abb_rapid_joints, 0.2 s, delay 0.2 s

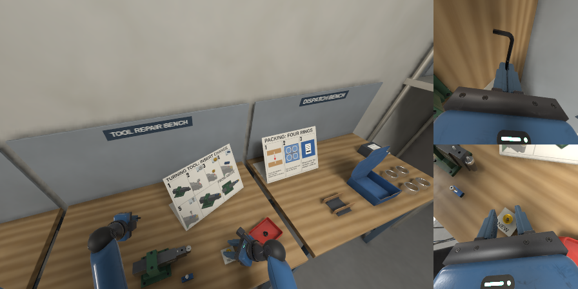R joints -7 -14 110 39 -74 116, 404 -37 62, 27 65 -71, 92 -38 0, 39. L joints 33 -8 119 18 -72 -115, 478 395 136, 68 8 -73, 72 9 68, 6. Torso joints 771. Base. Camera 116 4 860, 79 4 -62, 5 -100 0
T_ROB_R: MoveAbsJ [-7.3,-14.3,110.4,39.3,-74.3,116.3], vmax, fine, tool0;
T_ROB_R: g_MoveTo 39.0;
T_ROB_L: MoveAbsJ [33.0,-8.3,119.2,18.3,-71.6,-115.3], vmax, fine, tool0;
T_ROB_L: g_MoveTo 5.6;
Set_torso [770.9];
Set_base [0.0,0.0,0.0];

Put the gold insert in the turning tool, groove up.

T_ROB_R: MoveAbsJ [-7.1,-14.2,109.6,39.8,-73.7,115.3], vmax, fine, tool0;
T_ROB_L: g_MoveTo 0.0;
Set_base [0.1,0.1,0.0];
